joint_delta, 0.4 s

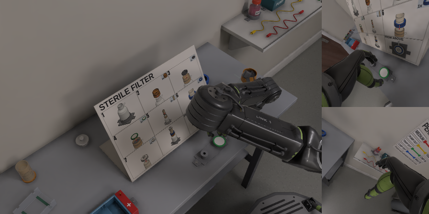R joints 104 51 -67 94 -97 91 -152, 520 -245 1111, 0 1 -100, 97 25 0, 96, tips 15 -12 123, 21 106 124, 4 106 125, -13 107 122, -28 104 102. L joints 128 54 -136 140 79 -101 159, 323 316 883, 1 2 -100, -17 -99 -2, 62, tips 15 -8 124, 24 -85 125, 6 -86 126, -10 -40 66, -21 -39 59. Torso joints 330. Base. Camera -212 759 1792, 60 -24 -76, -38 -93 0

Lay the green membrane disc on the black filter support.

R500500500501500500500500 L466515503505465495505500t500500500i500500500m500500500r500500500l500500500 B500500500
